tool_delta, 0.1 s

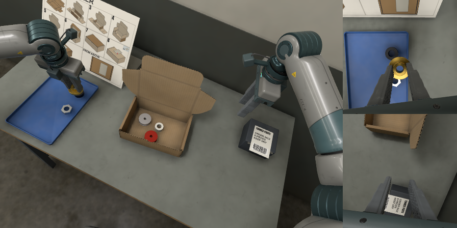R 313 570 370, -5 100 1, 27 0 96, 39. L -258 696 485, 3 99 14, 96 1 -29, 29. Camera 806, 12 86 49, 99 -14 0

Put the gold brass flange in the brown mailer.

R500500500 L490562488500500500490
